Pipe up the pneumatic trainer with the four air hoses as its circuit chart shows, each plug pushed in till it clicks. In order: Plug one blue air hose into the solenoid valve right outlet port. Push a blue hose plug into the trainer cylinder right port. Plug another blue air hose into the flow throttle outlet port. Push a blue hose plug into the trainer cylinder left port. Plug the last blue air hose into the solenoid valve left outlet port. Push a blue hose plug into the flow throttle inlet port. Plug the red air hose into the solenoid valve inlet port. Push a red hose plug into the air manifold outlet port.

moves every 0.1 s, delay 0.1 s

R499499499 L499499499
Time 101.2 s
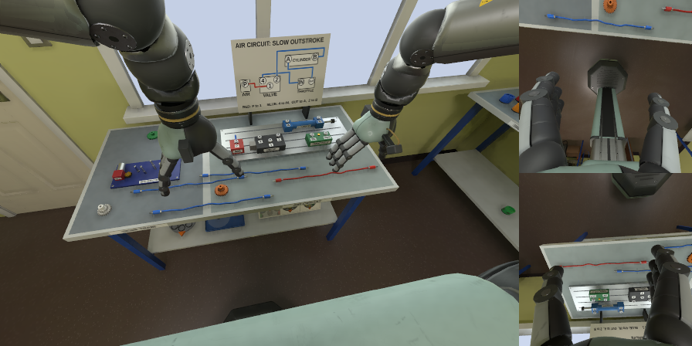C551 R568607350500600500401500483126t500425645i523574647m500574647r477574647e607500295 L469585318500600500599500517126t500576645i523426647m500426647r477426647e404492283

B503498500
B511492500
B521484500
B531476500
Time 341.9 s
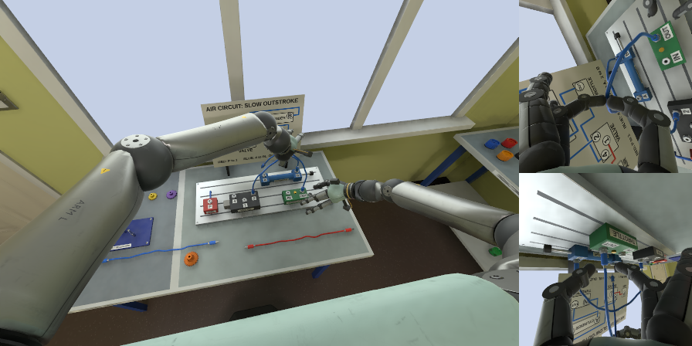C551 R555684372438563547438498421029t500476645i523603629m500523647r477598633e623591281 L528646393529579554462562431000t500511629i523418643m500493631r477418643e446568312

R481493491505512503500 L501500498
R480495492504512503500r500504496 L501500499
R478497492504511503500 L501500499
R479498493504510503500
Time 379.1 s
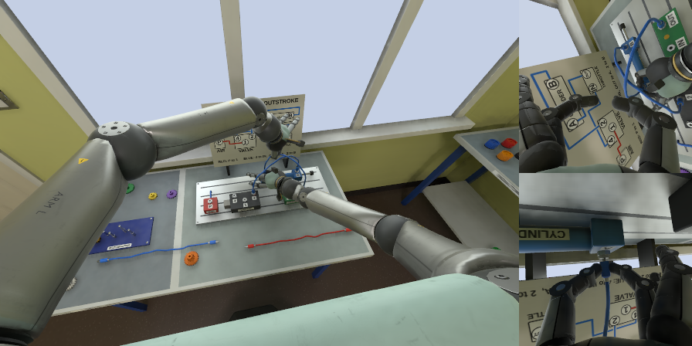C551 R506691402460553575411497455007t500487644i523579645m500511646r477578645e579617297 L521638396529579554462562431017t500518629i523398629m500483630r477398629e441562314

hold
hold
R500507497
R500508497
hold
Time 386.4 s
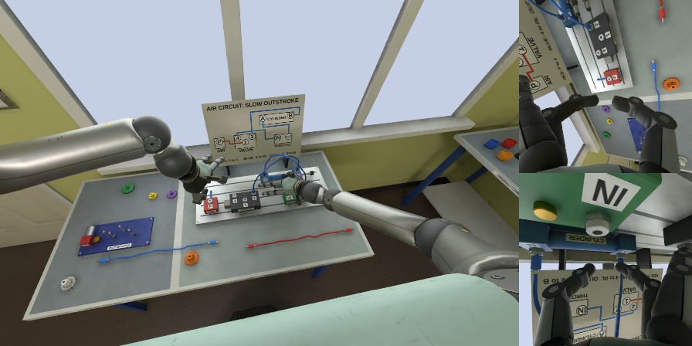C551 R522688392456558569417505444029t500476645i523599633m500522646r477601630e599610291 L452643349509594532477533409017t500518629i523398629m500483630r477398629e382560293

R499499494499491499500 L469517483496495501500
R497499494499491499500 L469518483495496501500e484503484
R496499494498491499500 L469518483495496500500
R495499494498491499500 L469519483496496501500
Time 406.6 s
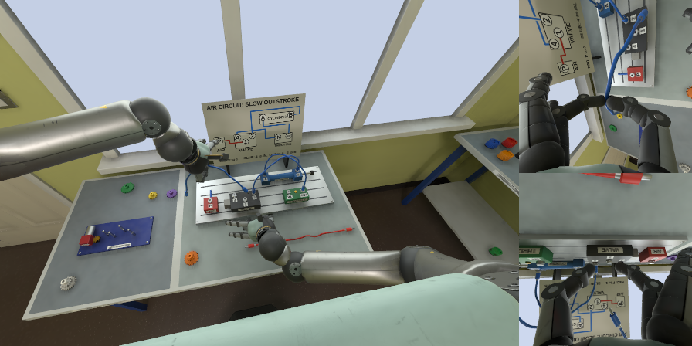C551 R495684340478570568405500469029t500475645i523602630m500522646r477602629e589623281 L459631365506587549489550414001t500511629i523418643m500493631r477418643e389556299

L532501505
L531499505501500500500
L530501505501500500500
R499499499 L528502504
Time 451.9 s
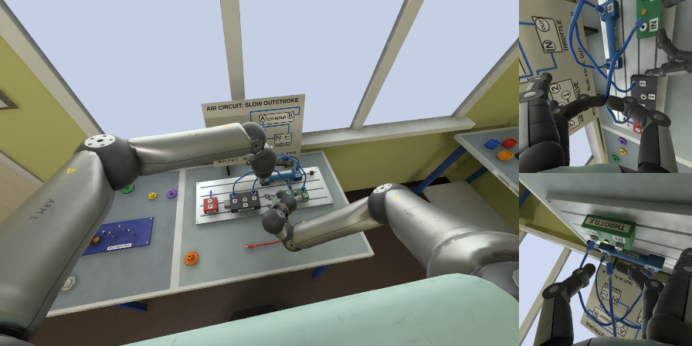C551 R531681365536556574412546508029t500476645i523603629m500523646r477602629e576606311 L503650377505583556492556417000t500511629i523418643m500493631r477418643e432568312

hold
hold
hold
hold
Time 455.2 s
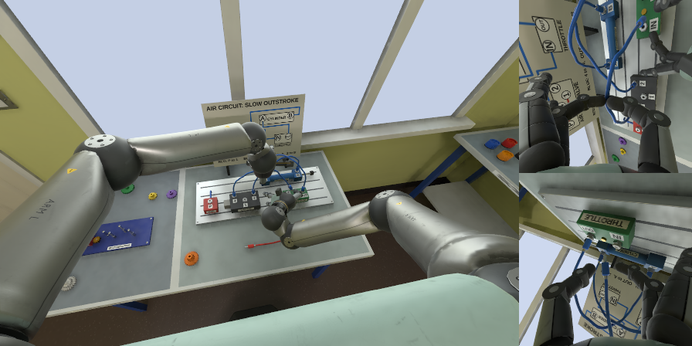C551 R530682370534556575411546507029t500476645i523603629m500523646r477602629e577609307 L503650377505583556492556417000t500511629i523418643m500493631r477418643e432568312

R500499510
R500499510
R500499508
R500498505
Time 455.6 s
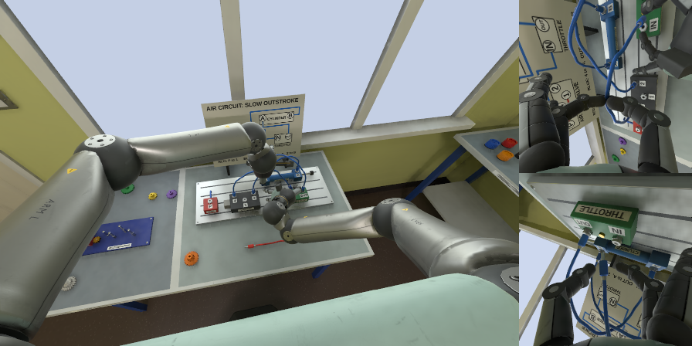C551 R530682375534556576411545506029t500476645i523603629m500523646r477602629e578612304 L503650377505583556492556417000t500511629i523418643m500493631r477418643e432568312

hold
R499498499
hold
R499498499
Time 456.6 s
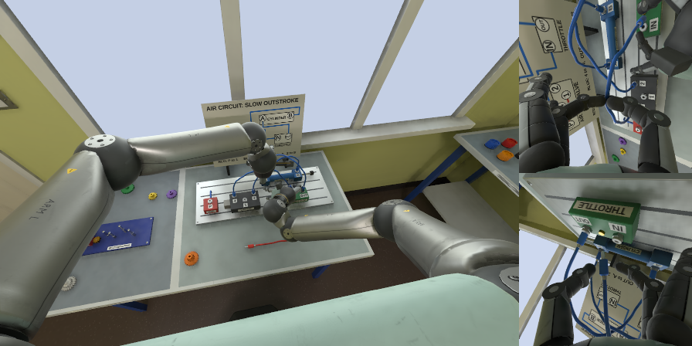C551 R531682375534556576411545506028t500477645i523603629m500522646r477602629e579612303 L503650377505583556492556417000t500511629i523418643m500493631r477418643e432568312

Rt500505500m500495500
Rt500505500m500495500
Rt500505500m500495500
Rt500505500m500495500
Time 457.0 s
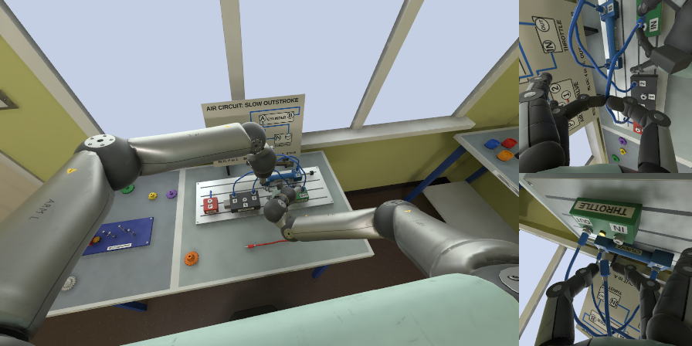C551 R531682376534556576411545506016t500482645i523603629m500516646r477602629e579612303 L503650377505583556492556417000t500511629i523418643m500493631r477418643e432568312

Rt500505500m500495500
Rt500501500m500499500
Rt500510495i500498502m500483492r500497502
Rt500521489i500495504m500468481r500494505
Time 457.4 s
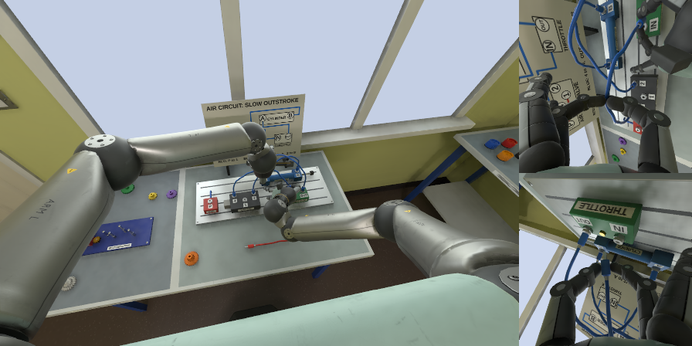C551 R531682376534556576411545506011t500485645i523603629m500514647r477602629e579612303 L503650377505583556492556417000t500511629i523418643m500493631r477418643e432568312

Rt500528484i500492506m500460472r500494505
Rt500526485i500494505m500461473r500494505
Rt500526485i500494505r500494505
Ri500493505r500493505
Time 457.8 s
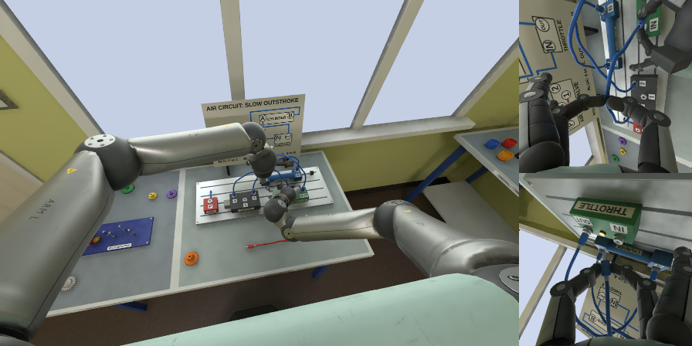C551 R531682376534556576411545506007t500488644i523596635m500512645r477595635e579612303 L503650377505583556492556417000t500511629i523418643m500493631r477418643e432568312

R499498498500500502500m500461473r500493504 L500499499
R500499499501500504500i500496503r500493504 L501500499
R501500499501501506500i500495503r500493504 L502502498
R500500499501501509500r500493504 L502503498
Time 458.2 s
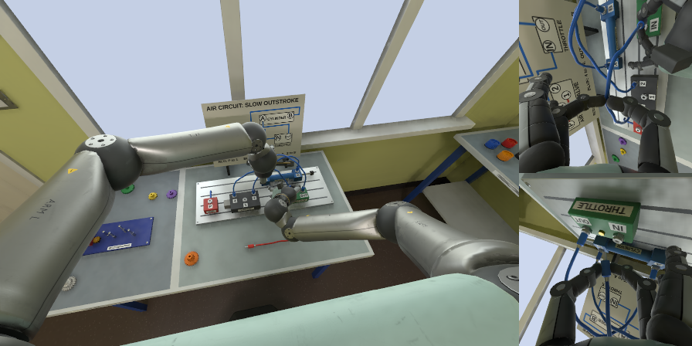C551 R531682376532557576409541507007t500488644i523589640m500512645r477587641e582613301 L504650377505583556492556417000t500511629i523418643m500493631r477418643e433569312

R500499500501501509500i500498501r500493503 L502503499
R501500500501500509500i500498501 L502503499
R500501500500500509500i500498501r500496502 L502502498
R500501500500501509500 L502502498
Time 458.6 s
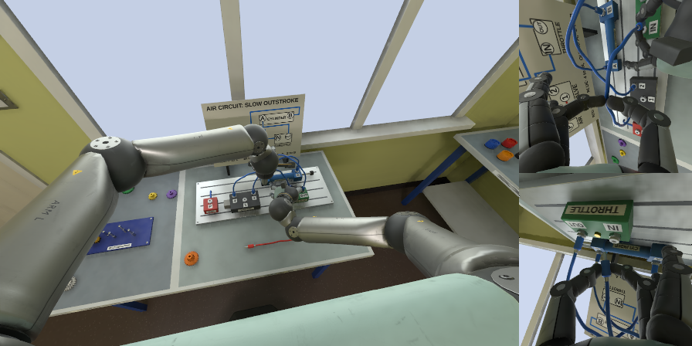C551 R531683376524560576405529508006t500488644i523585642m500512645r477579644e587616294 L505652377505583556492556417001t500511629i523418643m500493631r477418643e434570312

R499501500501501509500 L502503499
R499502500501500509500i500498501 L502503499
R499502500501500509500 L503502499
R500502500501500509500 L503502499
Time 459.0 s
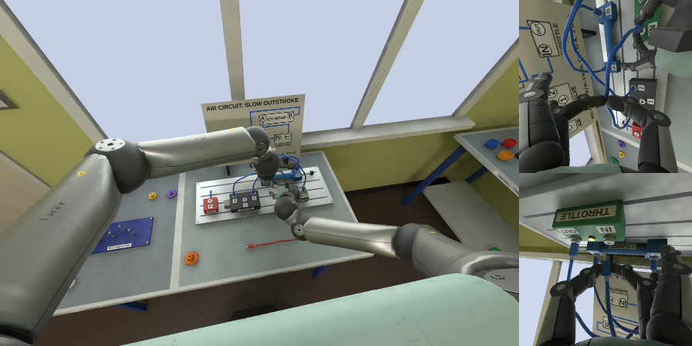C551 R531684377517562576402515510006t500488644i523583643m500512645r477578645e590618289 L506654377505583556492556417001t500511629i523418643m500493631r477418643e436571312

R499502500501501509500 L501502499
R499503499501501509500i500498501 L500501499
R499503499501500508500
R499502499500500505500
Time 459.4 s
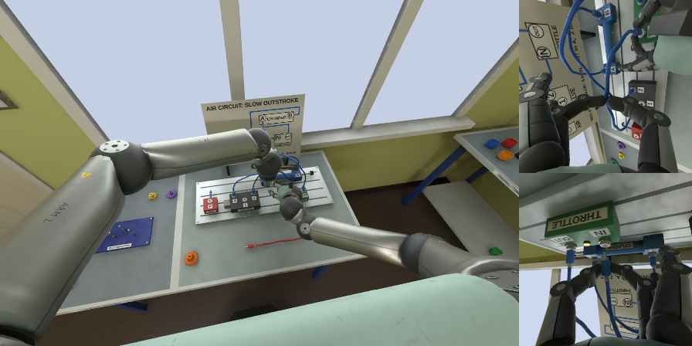C551 R531686378510563577401502511006t500488643i523582644m500512645r477577645e592619284 L507655378505583556492556417000t500511629i523418643m500493631r477418643e436571312

R499500499500500502500
hold
hold
hold
hold
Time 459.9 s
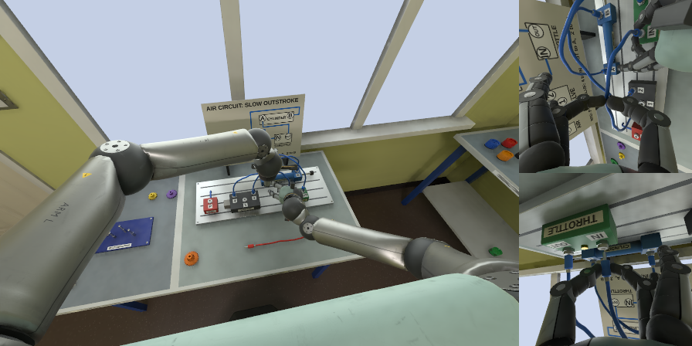C551 R531686378508563577401499511006t500488643i523581644m500512645r477577645e593619283 L507655378505583556492556417000t500511629i523418643m500493631r477418643e436571312

R500499499
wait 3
R500500500
R501501501 L499501499
R500502500 L499502499
R499502499 L499502498
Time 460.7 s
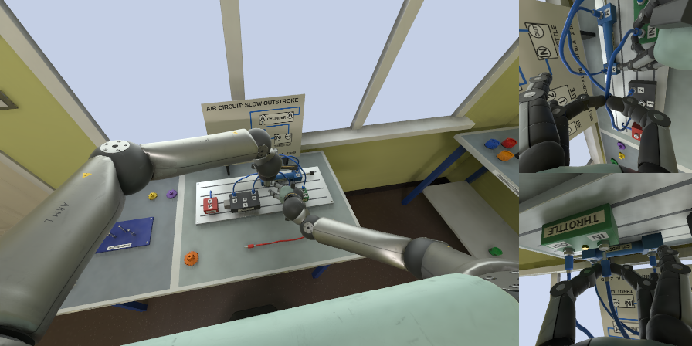C551 R531687378508563577401499511006t500488643i523581644m500512645r477577645e592620283 L507655378505583556492556417000t500511629i523418643m500493631r477418643e436572311

R499502498 L499501498
L499501498
R499501499
R499501499 L500501499
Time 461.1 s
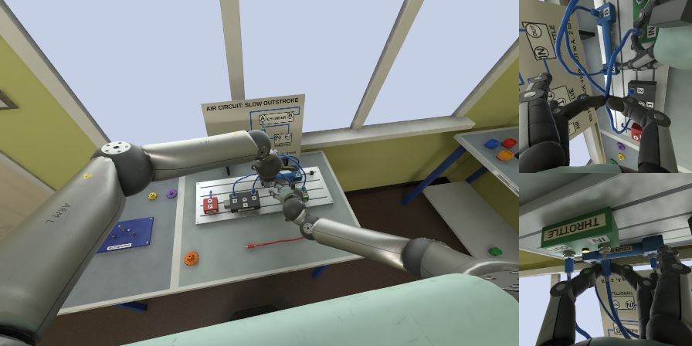C551 R531688378508563577401499511006t500488643i523581644m500512645r477577645e592620283 L507656378505583556492556417000t500511629i523418643m500493631r477418643e436572311

R499501499 L500501499
L499501498
R499501499 L499501498
R499502499
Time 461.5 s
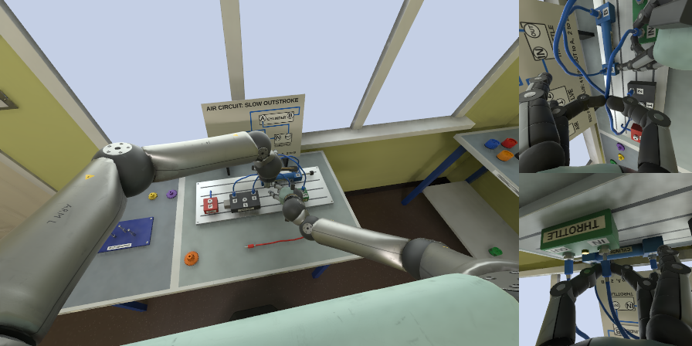C551 R531689378508563577401499511006t500488643i523581644m500512645r477577645e592620283 L507657378505583556492556417000t500511629i523418643m500493631r477418643e436573311

L499500499
R500501498
hold
hold
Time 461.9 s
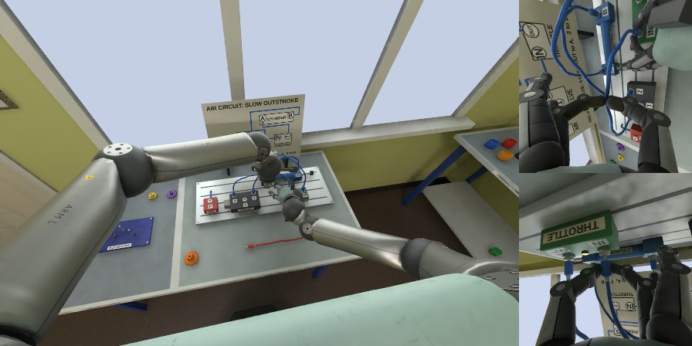C551 R531689378508563577401499511006t500488643i523581644m500512645r477577645e592620283 L507657378505583556492556417000t500511629i523418643m500493631r477418643e437573311

R499503498
R499505498
R499505497 L499500499
R500505497
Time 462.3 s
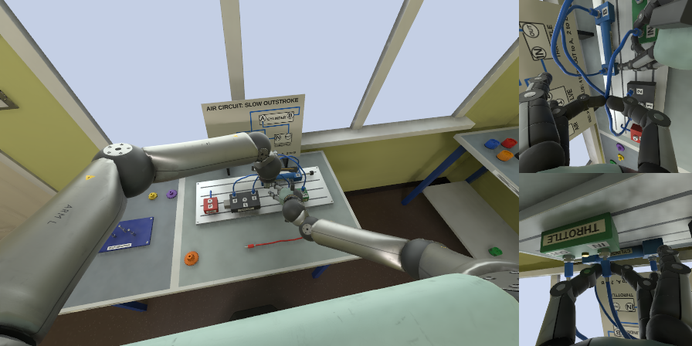C551 R531690378508563577401499511006t500488643i523581644m500512645r477577645e591620283 L507657378505583556492556417000t500511629i523418643m500493631r477418643e437573311

R499507498 L499501499
R499508498
R499509497 L499501499
R499510497
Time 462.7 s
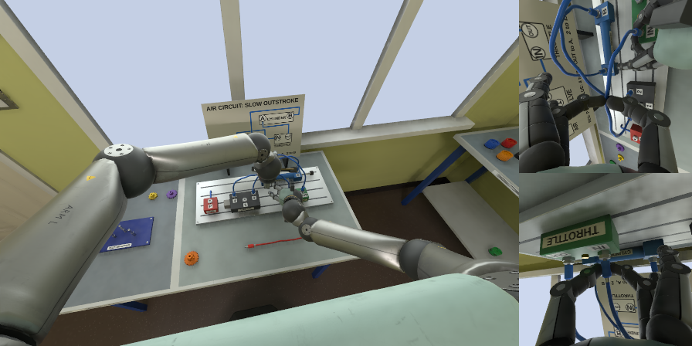C551 R531691379508563578401498511006t500488643i523581644m500512645r477577645e590621284 L507658378505583556492556417000t500511629i523418643m500493631r477418643e437573312

R499509497
R499508496 L500500499
R499509496
hold
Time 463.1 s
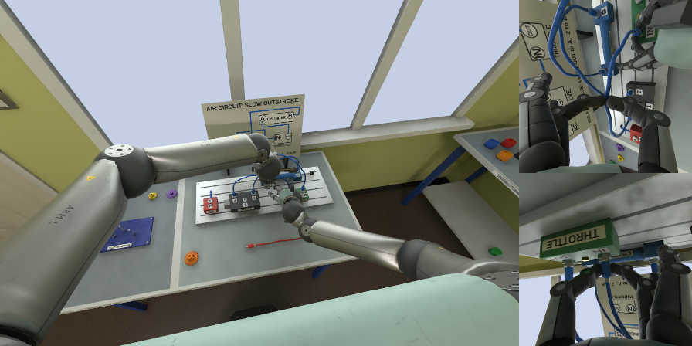C551 R531692379508562578401498511006t500488643i523581644m500512645r477577645e590621284 L507659378505583556492556417000t500511629i523418643m500493631r477418643e437574312

hold
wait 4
L499500501e501497501
hold
hold
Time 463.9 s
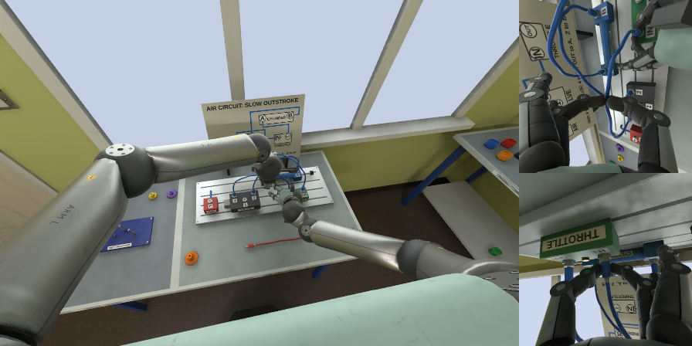C551 R531691379508562578401498511006t500488643i523581644m500512645r477577645e590621284 L507659378505583556492556418000t500511629i523418643m500493631r477418643e437573312

hold
R499506497
R499503497
R499501497
R499498498 L499499499
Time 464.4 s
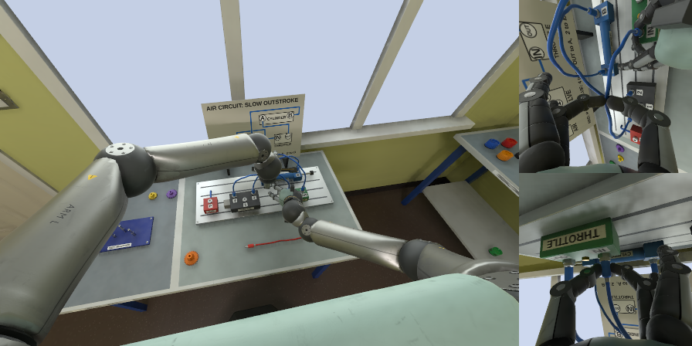C551 R531691378508563577401499511006t500488643i523581644m500512645r477577645e591621283 L507659378505583556492556417000t500511629i523418643m500493631r477418643e437573311

R499496498
R499495497
hold
hold
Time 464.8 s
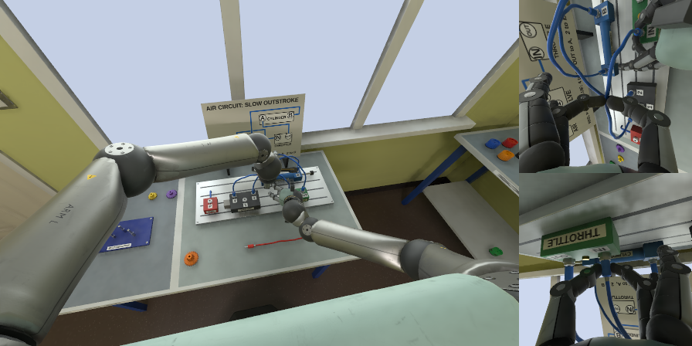C551 R531691377508563577401499511006t500488643i523581644m500512645r477577645e591621282 L507659377505583556492556417000t500511629i523418643m500493631r477418643e437572311

hold
R499497498t500513494m500478489 Lt500498499i500498499m500504498r500498499
R499499498t500500499m500499500 Lt500505500i500490494m500495499r500490494
Rt500499500m500501500 Lt500513500i500484490m500485500r500485490
Lt500515501i500484489m500483500r500484489
Rt500500499m500500499 Li500489491r500487491
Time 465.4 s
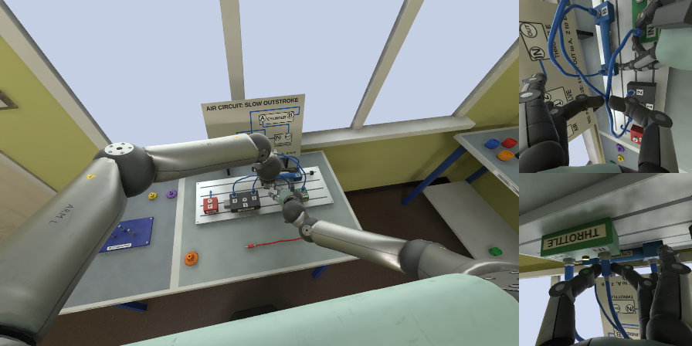C551 R531691378508563577401499511011t500486644i523581644m500514646r477577645e591621283 L507658378505583556492556417015t500518629i523406636m500485630r477407637e437572311

Lt500507501i500494495m500493500
R499499499t500496500i500501499m500504500r500502499
Rt500491501i500511493m500508500r500513493 Lt500502500
Rt500490501i500516490m500508500r500514492
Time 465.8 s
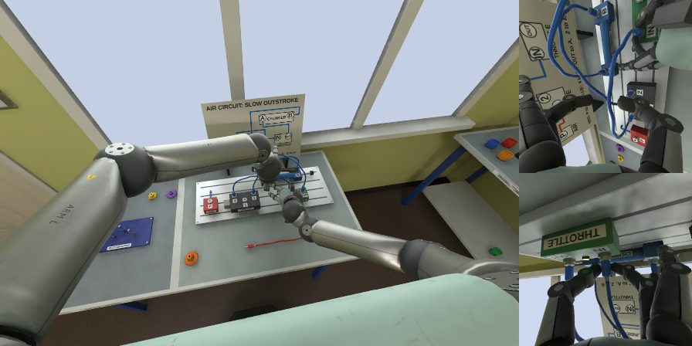C551 R531691378508563577401499511015t500484643i523581644m500516646r477578645e591621283 L507659378505583556492556417034t500526629i523398629m500475631r477399630e437573311

Rt500493501i500515490r500514492 Lr500498498
Rt500497501i500511492m500502501r500513491
Ri500507494r500511492
Ri500505496r500506495
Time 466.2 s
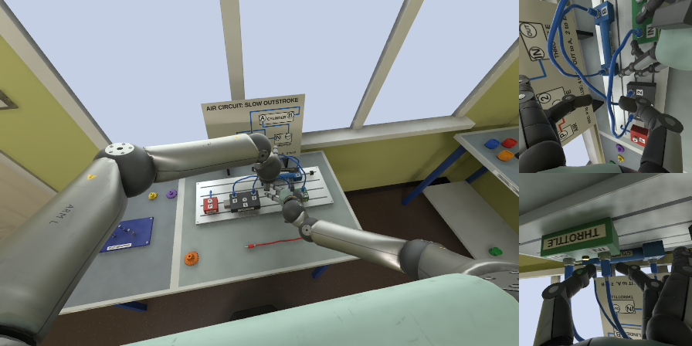C551 R531691378508563577401499511029t500476645i523598633m500523646r477597634e591621283 L507659378505583556492556417035t500527629i523398629m500475631r477399631e437573311

Rr500504496
L499499498
hold
Rr500504496 L499499498
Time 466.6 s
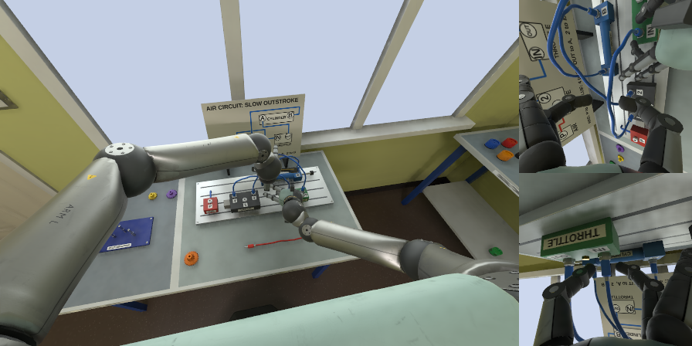C551 R531691378508563577401499511029t500476645i523602629m500523647r477599632e591621283 L507659378505583556492556417035t500527629i523398629m500475631r477399631e437573311

Rr500504496
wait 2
R497495491500499500500 L499490495
R495492482500498500500 L499480491
R497491478500494499500 L499469488
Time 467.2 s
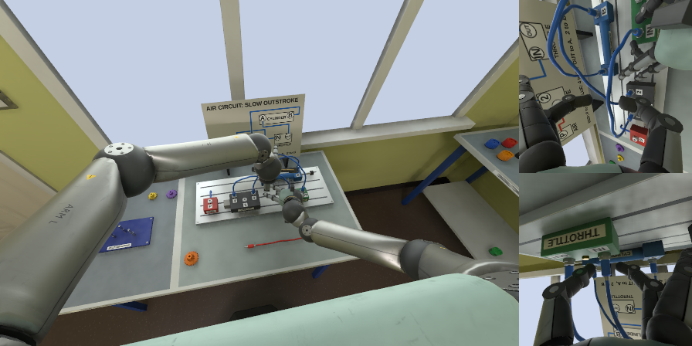C551 R531690376507563577400499510029t500476645i523602630m500523647r477599632e593620282 L507656376505583556492556417035t500527629i523398629m500475631r477399631e436571311

R501493479500491498500 L498465485e492484503
R509495485499488498500 L495471482501503502500
R516499492498486499500 L492482479501506505500
R523499497498485499500 L486491479501509508500
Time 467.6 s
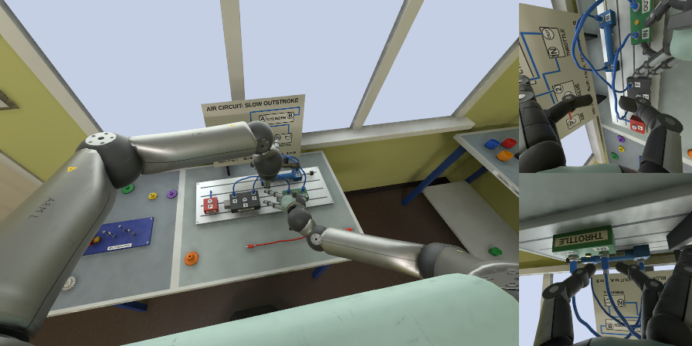C551 R533688369497564577400501495029t500476645i523602630m500523647r477599632e604615279 L506644370505582556488557418035t500527629i523398629m500475631r477399631e431566313

R526499498498485498500 L481496480501511510500
R527499499498485498500 L474498480501511510500e480490499
R524499501499485499500r500504496 L469497479501511510500
R520499502499485499500 L467498479501512510500
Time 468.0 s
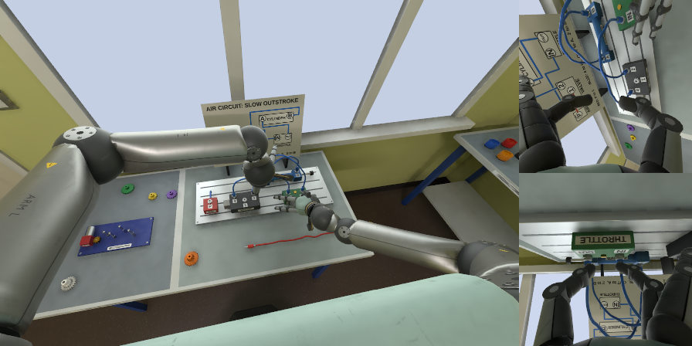C551 R543689368482566573404503474029t500476645i523602630m500523647r477599632e615604277 L497643362503582558468555423035t500527629i523398629m500475631r477399631e422563312

R517500501498485499500 L468499479501512510500
R513500502499485499500r500504496 L471499480501511509500
R510500503499485500500 L474499480501511510500e481491497
R509500503499485501500 L476500482501512510500
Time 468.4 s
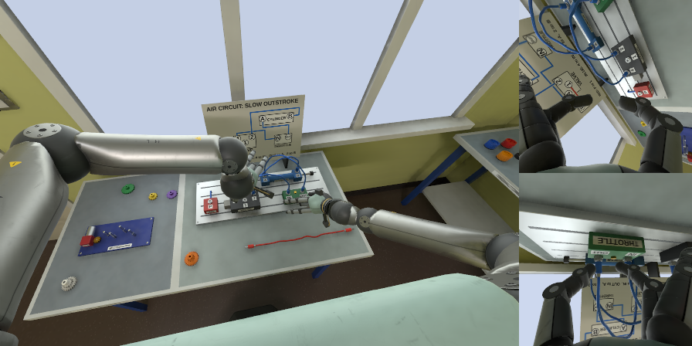C551 R550689369467568566412504453029t500476645i523602630m500523647r477599633e621597278 L484643354502581559448551432035t500527629i523398629m500475631r477399631e412559310

R509500504499485501500r500504496 L478502483501512510500
R508500505500485501500 L479505484502511510500
R506500506500485501500 L479507484502511510500
R505500507500484501500r500504496 L480509483501512510500
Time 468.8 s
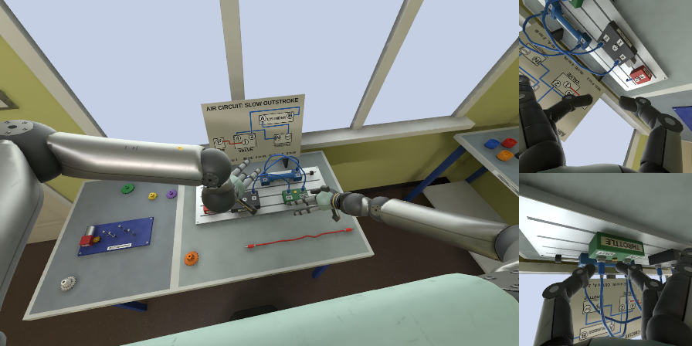C551 R553689371453568557425502434029t500476645i523602630m500523647r477598633e622593281 L475644347500579561429543444035t500527629i523398629m500475631r477399631e405558308

R504499508499485501500 L481512483501512510500e487500495
R503500509499485501500 L482514484501511509500
R502500509500486501500r500504496 L481516485502511509500
R500500507500489501500 L482518484502512510500
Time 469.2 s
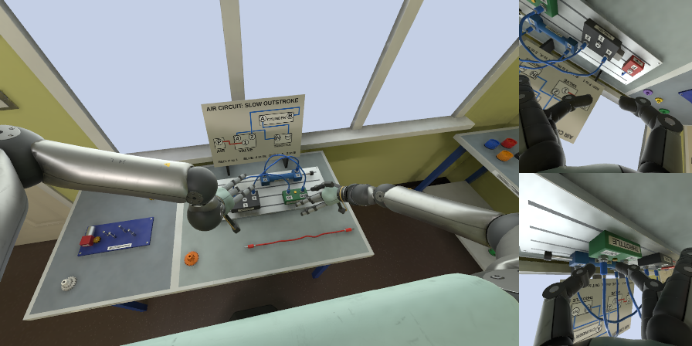C551 R555690375440567544441500419029t500476645i523602630m500523647r477598633e618593287 L467649341499578562415533458035t500527629i523398629m500475631r477399631e399559305

R499499505500492500500 L482520485501512510500
R498499502 L483521485501512509500e489501493
Rr500504496 L484522486502511509500
R500498499500500500500 L485523486502512509500e490500494
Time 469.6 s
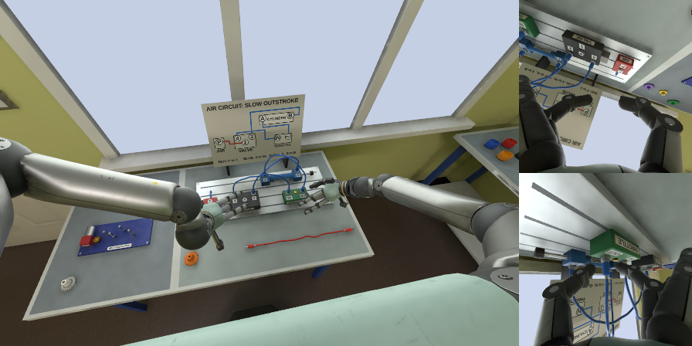C551 R555689377436567538449500414029t500476645i523602630m500523647r477598633e617593290 L459658335499577564405520475035t500527629i523398629m500475631r477399631e395559302

L485525486501512509500e491499494
L485528486501512510500e499499499
Rr500504496 L487528487501512509500e510498505
L490522491501509507500e502506500
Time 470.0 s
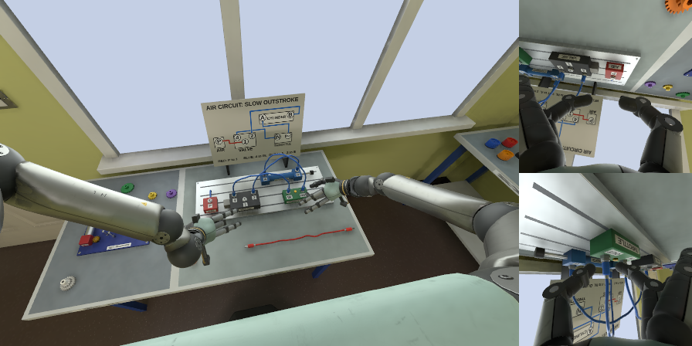C551 R555689377435567538450500414029t500476645i523602630m500523647r477597634e617593291 L453670329499575566400506492035t500527629i523398629m500475631r477399631e395561302

L493515494501507505500e488516490
L495508496e488512490
Rr500504497
hold
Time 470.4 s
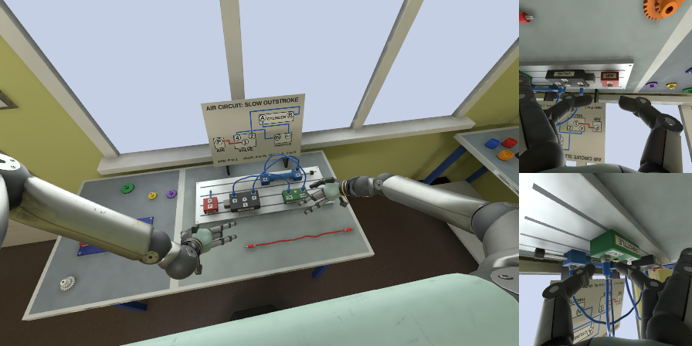C551 R555689377436567538450500414029t500476645i523602630m500523647r477597634e617593291 L450676327500575567400500500035t500527629i523398629m500475631r477399631e391565299

hold
Rr500504496
hold
R498499500r500504497
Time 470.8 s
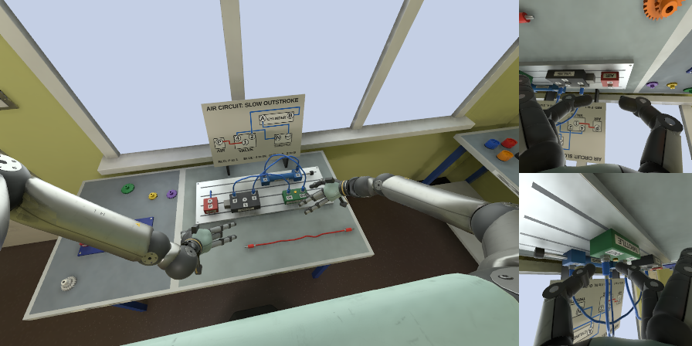C551 R555690377436567538450500414029t500476645i523602630m500523647r477600632e616593291 L450676327500575567400500501035t500527629i523398629m500475631r477399631e391565299

R496499501r500502498
R493500502r500503497
R491501503
R490501503
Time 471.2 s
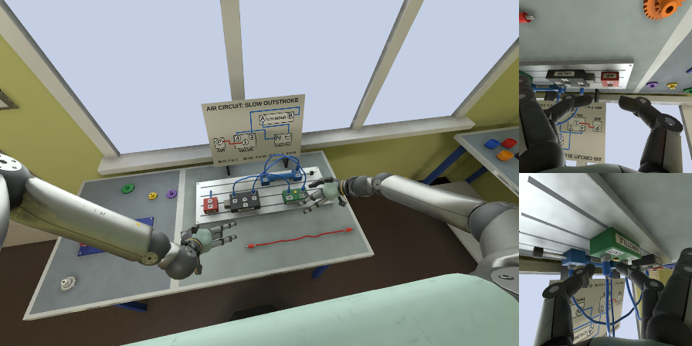C551 R553690379436567538449500414029t500476645i523602630m500523647r477602630e615594292 L451676328500574567400500501035t500527629i523398629m500475631r477399631e391565299

R490500503
R492500503
R493500502
R495500501
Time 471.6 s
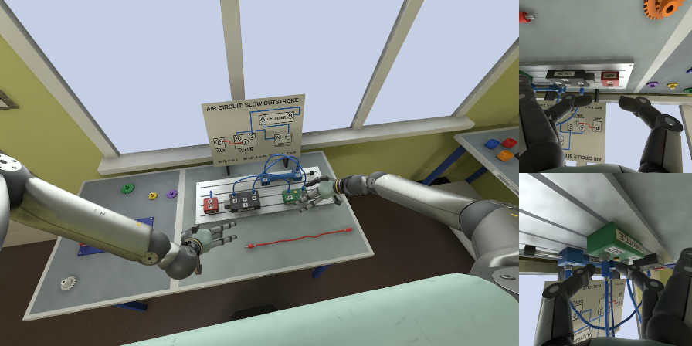C551 R550691380436567538450500414029t500476645i523602630m500523647r477603629e613595293 L451676327500574567400500501035t500527629i523398629m500475631r477399631e391565299

hold
hold
hold
R499498499t500503500m500496500
R499497500t500505500m500495500
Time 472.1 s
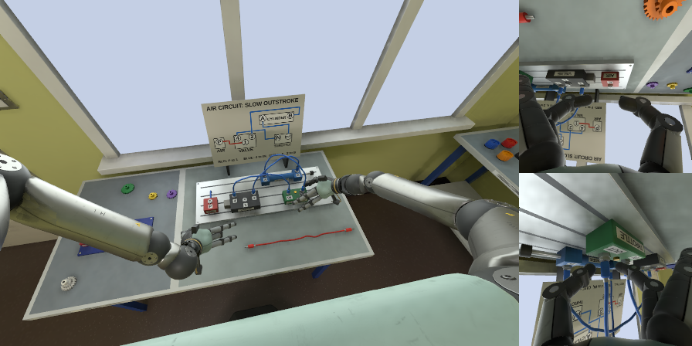C551 R549691381436567538450500414028t500477645i523602630m500522647r477603629e612596294 L451676327500574567400500501035t500527629i523398629m500475631r477399631e391565299

Rt500505500m500494500
Rt500505500m500494500
Rt500505500m500494500
Rt500505500m500494500
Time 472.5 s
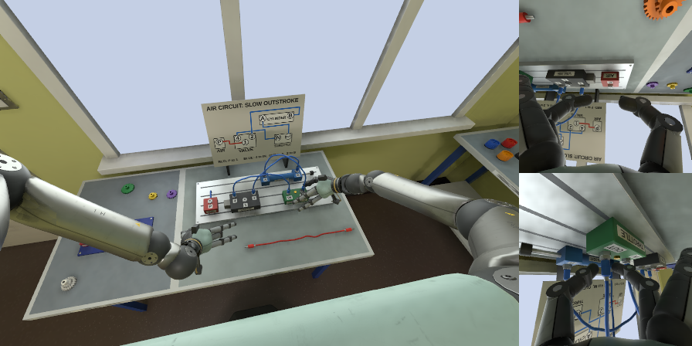C551 R549690381436567538450500414015t500482645i523602630m500515647r477603629e612596294 L451676327500575567400500501035t500527629i523398629m500475631r477399631e391565299

Rt500505500m500494500
Rt500505500m500499499
R499499499t500505498m500490496r500499501
Rt500516492i500498502m500474486r500495504
Rt500525486i500494505m500461475r500494505
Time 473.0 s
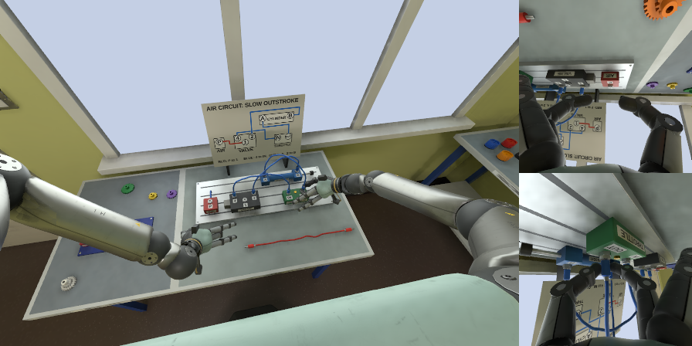C551 R549691381436567538450500414009t500486645i523602630m500512647r477601630e612596294 L451676327500575567400500501035t500527629i523398629m500475631r477399631e391565299

Rt500527484i500493506m500458471r500494505
Rt500527484i500493505r500494505
Ri500494505r500494505
Ri500493505r500493505
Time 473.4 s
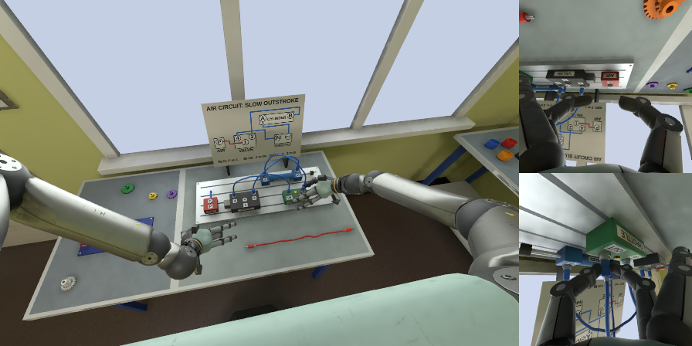C551 R549691381436567538449500414007t500487644i523594637m500512646r477594636e612596294 L451676327500575567400500501035t500527629i523398629m500475631r477399631e391565299

Ri500493504r500493504
R500500498i500495503r500494504
R500502498t500526485i500496503r500494504
R500504498i500494503r500494503
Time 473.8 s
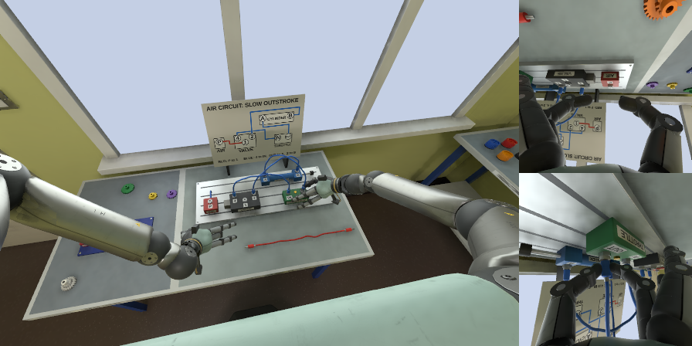C551 R549691381435566538450500414007t500487644i523587641m500512646r477587641e612596294 L451676327500574567400500501035t500527629i523398629m500475631r477399631e391565299

R500505498i500497502r500497501
R500507498i500500499r500499500
R501509498i500499500r500497501
R501509498499500499500
